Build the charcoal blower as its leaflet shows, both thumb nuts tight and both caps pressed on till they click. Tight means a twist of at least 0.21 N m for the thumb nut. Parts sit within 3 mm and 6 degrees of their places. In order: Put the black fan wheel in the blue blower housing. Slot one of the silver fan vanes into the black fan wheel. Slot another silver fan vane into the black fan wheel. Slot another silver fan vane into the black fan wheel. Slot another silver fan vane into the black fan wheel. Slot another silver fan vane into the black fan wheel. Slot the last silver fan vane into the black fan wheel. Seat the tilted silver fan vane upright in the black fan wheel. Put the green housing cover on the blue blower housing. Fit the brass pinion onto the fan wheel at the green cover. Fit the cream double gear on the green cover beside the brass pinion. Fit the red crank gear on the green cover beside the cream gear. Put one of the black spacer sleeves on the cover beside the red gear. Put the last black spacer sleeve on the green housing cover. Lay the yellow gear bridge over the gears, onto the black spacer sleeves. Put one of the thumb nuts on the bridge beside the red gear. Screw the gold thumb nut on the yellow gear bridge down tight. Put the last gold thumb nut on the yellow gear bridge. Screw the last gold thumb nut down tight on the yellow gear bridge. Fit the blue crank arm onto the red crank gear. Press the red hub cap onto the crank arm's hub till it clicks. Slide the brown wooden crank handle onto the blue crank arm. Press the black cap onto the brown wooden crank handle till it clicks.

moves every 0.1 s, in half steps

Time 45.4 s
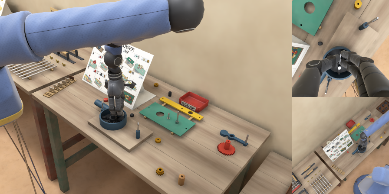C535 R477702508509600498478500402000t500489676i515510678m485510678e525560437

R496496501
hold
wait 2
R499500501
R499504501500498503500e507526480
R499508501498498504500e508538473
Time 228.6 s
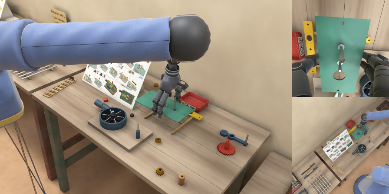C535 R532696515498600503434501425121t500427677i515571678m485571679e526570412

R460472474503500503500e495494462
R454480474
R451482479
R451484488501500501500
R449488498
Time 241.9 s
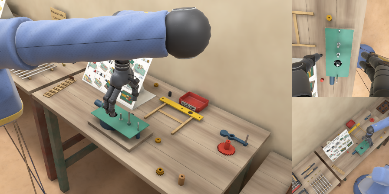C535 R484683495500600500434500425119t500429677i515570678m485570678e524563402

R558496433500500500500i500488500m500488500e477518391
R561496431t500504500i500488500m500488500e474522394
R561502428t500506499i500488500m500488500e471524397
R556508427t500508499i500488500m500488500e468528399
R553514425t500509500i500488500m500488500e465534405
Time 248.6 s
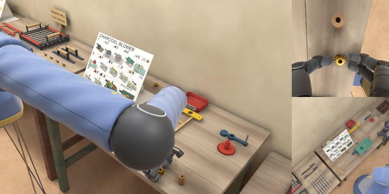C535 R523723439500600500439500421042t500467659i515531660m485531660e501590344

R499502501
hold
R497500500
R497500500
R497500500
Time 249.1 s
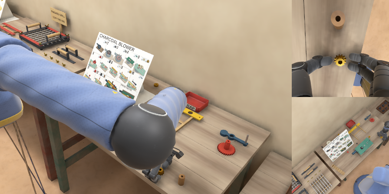C535 R523724439500600500439500421042t500467659i515531660m485531660e502590345

R497500500
R499502501
R497496500
hold
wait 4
R499498501t500506500i500496500m500496500
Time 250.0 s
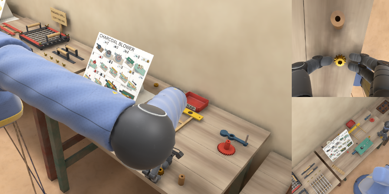C535 R523724439500600500439500421042t500467659i515532660m485532660e501591344

Rt500507500i500495500m500495500
Ri500495500m500495500
Ri500495500m500495500
Ri500495500m500495500
Rt500501500i500495500m500495500
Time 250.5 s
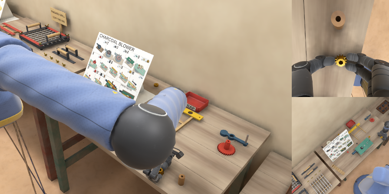C535 R523724439500600500439500421027t500474659i515524660m485524660e502591345

Rt500502500i500495500m500495500
Rt500503500i500495500m500495500
R497498500t500499500i500499500m500499500
Rt500501499i500499499m500499499
Rt500503498i500498498m500498498
hold
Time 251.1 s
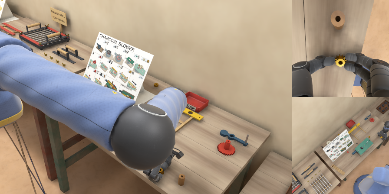C535 R523724439500600500439500421024t500475658i515521660m485521660e502591344

Rt500505498i500497499m500496499
hold
R496500501t500504499
Ri500497499
R497498500
hold
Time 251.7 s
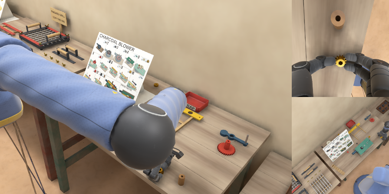C535 R523724439500600500439500421022t500476658i515521660m485521660e502591344

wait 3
R497500500
hold
hold
R497498500
hold
hold
R497494500
R499492501
R499490501
R497488500
R497486500
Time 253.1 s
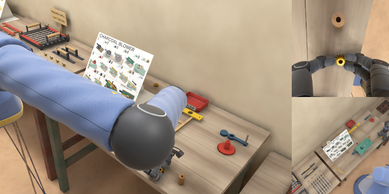C535 R523723439500600500439500421021t500476658i515520660m485520660e501590344

R497486500
Rt500504498i500496499m500496498
R497494500t500502499m500497499
Rt500501501i500499501m500498501
Rt500503502i500497502m500497502
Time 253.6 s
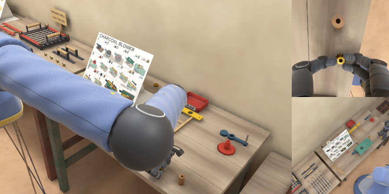C535 R523721439500600500439500421014t500480657i515517659m485516659e501590343

R497498500t500503502m500497502
Rt500504501i500496501m500496501
Rt500499500i500495500m500499500
Rt500499500i500494499m500500499
Ri500494499
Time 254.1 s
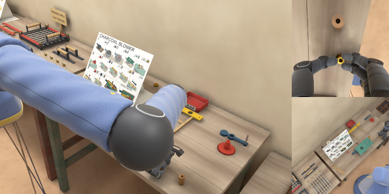C535 R523721438500600500439500421009t500481659i515511660m485514660e501590343

Rt500501499i500500499m500499499
Rt500503499i500500499m500497499
Rt500505498i500498498m500496498
Rt500504499i500498499m500496499
Rt500501499i500499499m500498499
Rt500499500i500501500m500501500
Rt500497500i500502500m500502500
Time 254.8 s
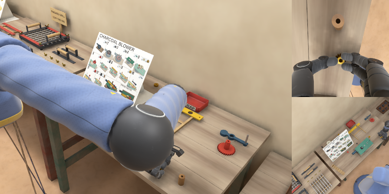C535 R523721438500600500439500421008t500482658i515511659m485514660e501590343

Rt500496500i500503500m500504500
Rt500495500i500505500m500505500
Rt500498500i500506500
Ri500507500m500503500
Rt500501500i500505501
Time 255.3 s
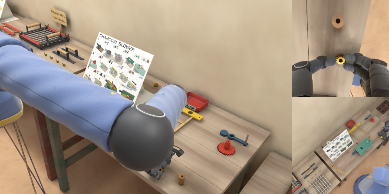C535 R523721438500600500439500421019t500478658i515518659m485519660e501590343

hold
hold
R499496501497500503500
R499496501494500505500
R499498501493500504500
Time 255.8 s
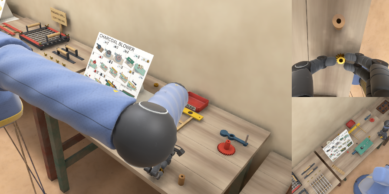C535 R523721439497600497439496421019t500478658i515520660m485520660e502590345

R497500500494500503500
hold
hold
hold
R497498500
hold
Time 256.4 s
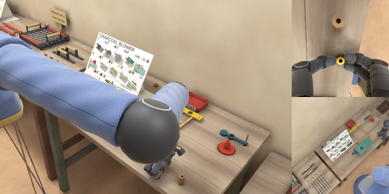C535 R523722438497600496439494421019t500478658i515520660m485520660e504590348

R497500500
R497500500
R497500500
R499500501t500500501
R499502501
hold
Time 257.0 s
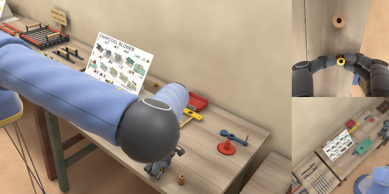C535 R523722439497600496439495421017t500480657i515520660m485520660e504590348

R497496500t500498502
hold
Rt500498502
Rt500498502
hold
Rt500498502
hold
R496500498503500497500
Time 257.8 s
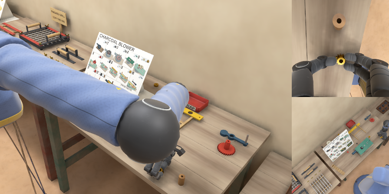C535 R523722439497600496439495421019t500479659i515520660m485520660e504590348

R496500498506500495500t500498502
R496500498506500495500
R497500500504500496500
hold
hold
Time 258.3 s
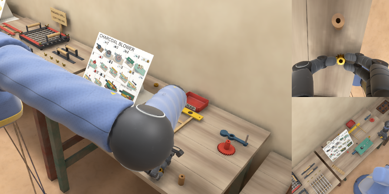C535 R523722439500600500439500421019t500479659i515520660m485520660e501591344

hold
hold
Rt500504501i500495500m500495500
Rt500505500
Ri500495500m500495500
Rt500498500i500495500m500500499
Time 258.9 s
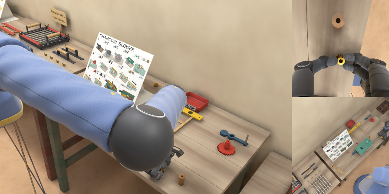C535 R523722439500600500439500421013t500482659i515516661m485518661e501591344

Rt500500499i500499499m500498498
Rt500502498i500498498m500496498
R497498500m500497499
hold
R497498500
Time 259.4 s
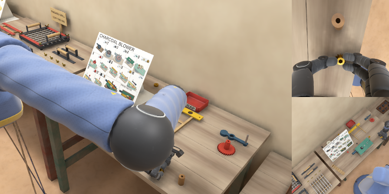C535 R523722438500600500439500421013t500481658i515515660m485517660e501591344

hold
hold
R497496500
hold
R496494501501500499500
R496492501i500498500m500497499
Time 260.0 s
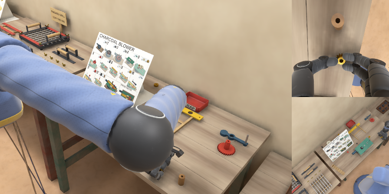C535 R523722438500600500439500421010t500483657i515515659m485516660e501591343

R497490500t500501500
Rm500499500
R499494501
Rm500499500
Rt500501500
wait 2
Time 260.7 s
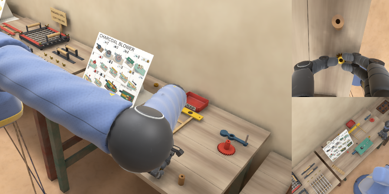C535 R523721438500600500439501421008t500483657i515513659m485514660e500590343

hold
Rt500498500i500503500m500503500
Rt500495501i500506501m500505501
Ri500507501m500506501
hold
hold
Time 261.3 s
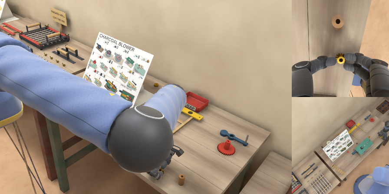C535 R523721438500600500439501421019t500479658i515520660m485520660e500590343

Rt500499500
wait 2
R497498500
R497500500
R497500500
R496500501
R497500500
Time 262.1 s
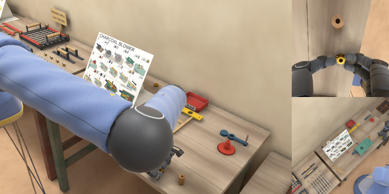C535 R523722438500600500439501421019t500478658i515520660m485520661e500591343

R497500500
hold
hold
R499498501m500501500
R499500501
R497500500
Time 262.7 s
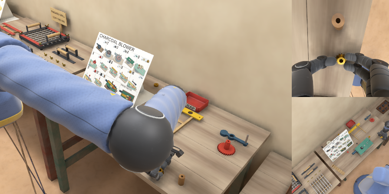C535 R523722439500600500439501421020t500478658i515520660m485520660e501591343

R497500500m500501500
R497500500
R497502500
Rt500500501m500502501
R497500500
Rt500499502
Rm500500501
Rt500498502m500499500
Ri500495500m500496500
